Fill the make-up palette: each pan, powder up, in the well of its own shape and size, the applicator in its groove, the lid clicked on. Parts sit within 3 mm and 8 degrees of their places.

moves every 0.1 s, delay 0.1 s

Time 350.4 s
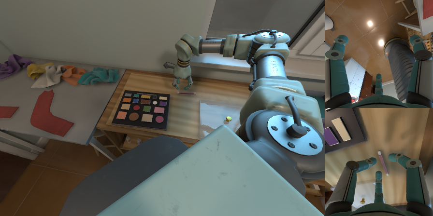C555 R525632380500600501575499566039t500485647i530517647m471516647e582556343 L336565240500600500520500598142t500582647i571459647m429459647e365529180 E466554

R547502501499451500500
R539502501500452500500
R530503501500458500500
R520503500500467500500
R512502500500478500500
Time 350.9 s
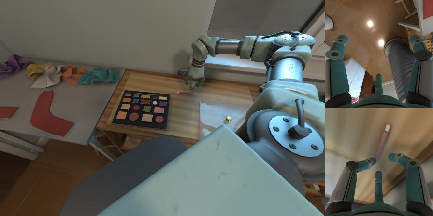C555 R543633381500600500515500599039t500485647i530517647m471517647e594554336 L336565240500600500520500598142t500582647i571459647m429459647e364529180 E466554

hold
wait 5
R500499499
hold
hold
R500499499t500496502i502502501m498502501
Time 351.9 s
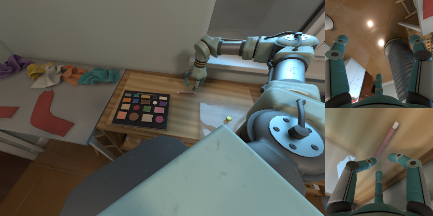C555 R544634381500600500505500600039t500485647i530517647m471516647e595554335 L336565240500600500520500598142t500582647i571459647m429459647e365529180 E466554

Rt500480505i512507503m488507503
R500499499t500459506i527516504m473516504
Rt500445500i535521500m465520500
Rt500453495i531518496m469518496
Rt500471494
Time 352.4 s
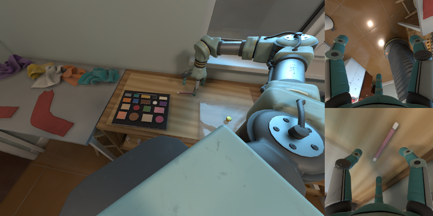C555 R544634381500600500505500600127t500430650i563537650m437536649e595554336 L336565240500600500520500598142t500582647i571459647m429459647e365529180 E466554

Rm492505497
hold
Rt500499499
hold
Rt500509499i492496500m508496500
